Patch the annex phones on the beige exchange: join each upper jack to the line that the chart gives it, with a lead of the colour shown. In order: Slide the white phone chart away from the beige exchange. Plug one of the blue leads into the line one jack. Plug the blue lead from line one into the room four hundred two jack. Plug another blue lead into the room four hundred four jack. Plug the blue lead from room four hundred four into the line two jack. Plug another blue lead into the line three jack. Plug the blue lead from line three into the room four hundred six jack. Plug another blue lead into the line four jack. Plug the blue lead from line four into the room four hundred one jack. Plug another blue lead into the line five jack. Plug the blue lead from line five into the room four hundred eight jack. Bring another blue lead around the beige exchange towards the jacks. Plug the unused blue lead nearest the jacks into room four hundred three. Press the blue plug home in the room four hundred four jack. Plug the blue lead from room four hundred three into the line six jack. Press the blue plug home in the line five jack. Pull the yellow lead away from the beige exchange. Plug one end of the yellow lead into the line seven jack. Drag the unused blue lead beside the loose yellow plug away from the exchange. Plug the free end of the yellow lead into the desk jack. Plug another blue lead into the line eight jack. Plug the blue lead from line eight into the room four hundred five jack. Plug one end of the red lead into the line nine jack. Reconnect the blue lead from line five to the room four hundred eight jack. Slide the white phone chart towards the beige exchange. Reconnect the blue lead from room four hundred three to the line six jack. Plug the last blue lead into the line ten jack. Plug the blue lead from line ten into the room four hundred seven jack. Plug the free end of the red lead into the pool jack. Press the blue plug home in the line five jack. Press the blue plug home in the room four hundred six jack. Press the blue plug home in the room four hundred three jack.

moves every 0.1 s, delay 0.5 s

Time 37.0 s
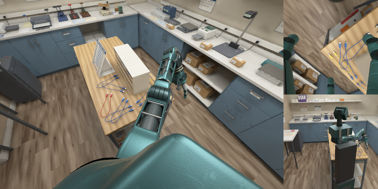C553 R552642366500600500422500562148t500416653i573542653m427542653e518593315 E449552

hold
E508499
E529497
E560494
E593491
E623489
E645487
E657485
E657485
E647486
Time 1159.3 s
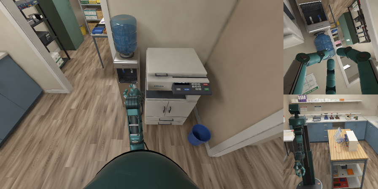C551 R482638372462532587432427498019t500486653i521512652m486508653e498647270 E500550

B515500520
B521501528
B527501534
R498501502 B532501540
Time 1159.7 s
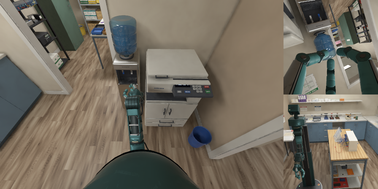C551 R482638372462532587432427498019t500486653i521512652m486508653e498647270 E500550

B537502545
B541502553
B546503557
B550503562
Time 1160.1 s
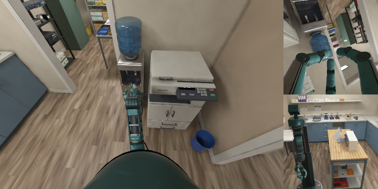C551 R482637373462532587432427497019t500486653i521512652m486508653e498647272 E500550

B554503567
B557504571
B560504576
R498500500 B563505579
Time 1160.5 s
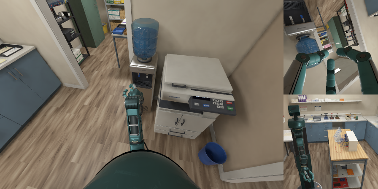C551 R481637373462532587432427497019t500486653i521512652m486508653e498647272 E500550

B566505582
B568506585
B569506585
B569506586
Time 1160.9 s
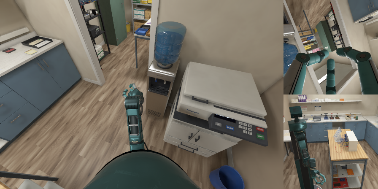C551 R481638373462532587432427497019t500486653i521512652m486508653e498647271 E500550

R498500500 B570506586
B570506588
B570506587
B569506587
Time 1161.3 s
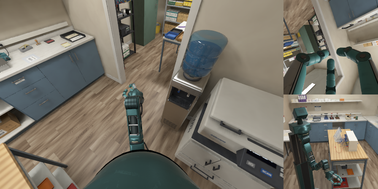C551 R481637373462532587432427497019t500486653i521512652m486508653e498647271 E500550

B569506585
B567506583
B565506580
B561505576
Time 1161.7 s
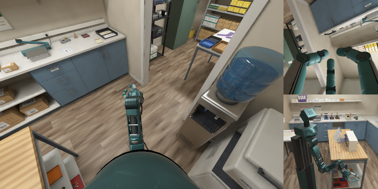C551 R481638373462532587432427497019t500486653i521512652m486508653e498647271 E500550

B558505571
B556504568
R500499498 B553504564
B548504558
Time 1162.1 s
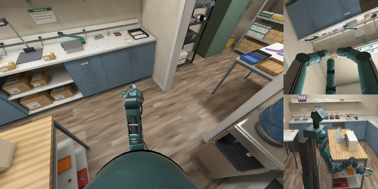C551 R481638373462532587432427497019t500486653i521512652m486508653e498647271 E500550

B543503553
B539503545
B535502539
R500499498 B529502532
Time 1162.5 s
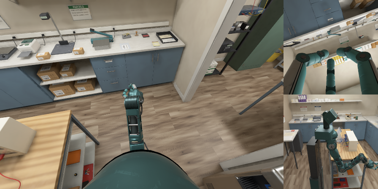C551 R481638373462532587432427497019t500486653i521512652m486508653e498647271 E500550

B524501525
B519501519
R501499498 B514501513
R502499499 B508501507
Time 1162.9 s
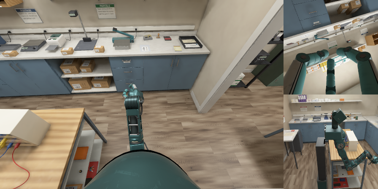C551 R481638372462532587432427498019t500486653i521512652m486508653e498647270 E500550

hold
B505501501
R500499498 B513501502
B523501501
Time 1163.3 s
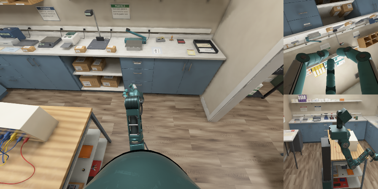C551 R481638373462532587432427498019t500486653i521512652m486508653e498647271 E500550

B531501496
B540500492
B547500490
B554499490
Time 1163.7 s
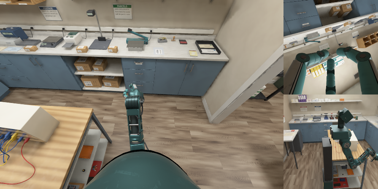C551 R482637373462532587432427497019t500486653i521512652m486508653e498647272 E500550

B559499491
B564499492
B568498494
B572498494
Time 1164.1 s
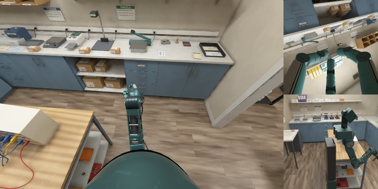C551 R482637373462532587432427497019t500486653i521512652m486508653e499647272 E500550

B574498496
B574498499
B574498499
B572498501
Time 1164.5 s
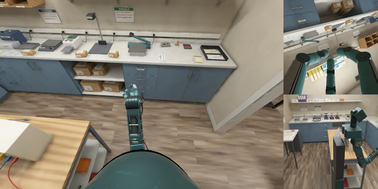C551 R481637373462532587432427497019t500486653i521512652m486508653e498647272 E500550

B570498502
B566499503
B561499503
B556499503
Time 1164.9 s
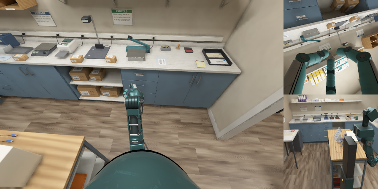C551 R482638373462532587432427497019t500486653i521512652m486508653e498647271 E500550

B549499502
B542499503
B534499503
B526499503
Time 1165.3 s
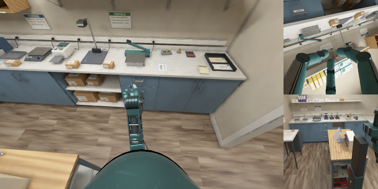C551 R482638373462532587432427497019t500486653i521512652m486508653e498647271 E500550

B517499503
hold
B502499503
B501499506
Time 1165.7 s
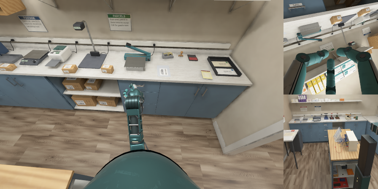C551 R482638372462532587432427498019t500486653i521512652m486508653e498647270 E500550

B502499513
B503499521
B504499529
R499501501 B505499537
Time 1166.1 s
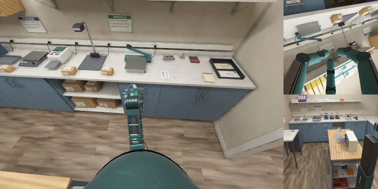C551 R482638372462532587432427498019t500486653i521512652m486508653e498647270 E500550

B506499544
B507499550
R499499499 B508499556
B509500563
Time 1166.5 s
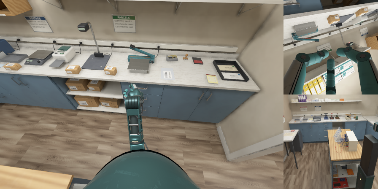C551 R481637373462532587432427497019t500486653i521512652m486508653e498647272 E500550

B510500569
R499501501 B511500574
B511500578
B511500583
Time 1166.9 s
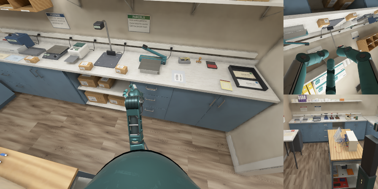C551 R481638373462532587432427497019t500486653i521512652m486508653e498647271 E500550

B512500586
B513500589
B513500591
R499500501 B513500594
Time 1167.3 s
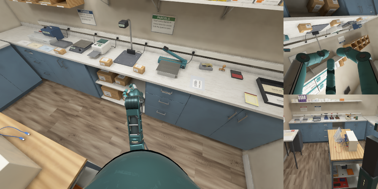C551 R481638373462532587432427497019t500486653i521512652m486508653e498647271 E500550

B513500595
B514500596
B513500595
B513500595
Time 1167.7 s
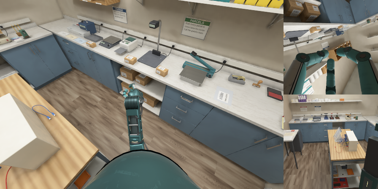C551 R481638373462532587432427497019t500486653i521512652m486508653e498647271 E500550

B513500593
B513500590
B513500588
B512500585
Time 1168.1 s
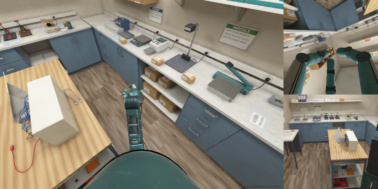C551 R481638373462532587432427497019t500486653i521512652m486508653e498647271 E500550

B512500581
B511500577
R501500499 B511500572
B510500566
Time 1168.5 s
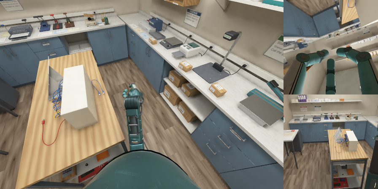C551 R481638373462532587432427497019t500486653i521512652m486508653e498647271 E500550

B509500560
B508500553
B507500546
R501499500 B506499538
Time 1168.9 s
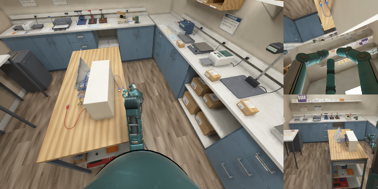C551 R481638373462532587432427497019t500486653i521512652m486508653e498647271 E500550

B505499531
B504499524
R501500500 B503499516
R501500500 B501499508
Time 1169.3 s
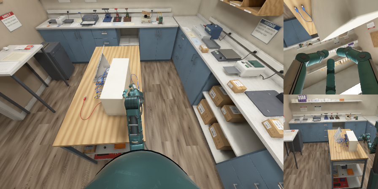C551 R481638373462532587432427497019t500486653i521512652m486508653e498647271 E500550

hold
hold
hold
hold
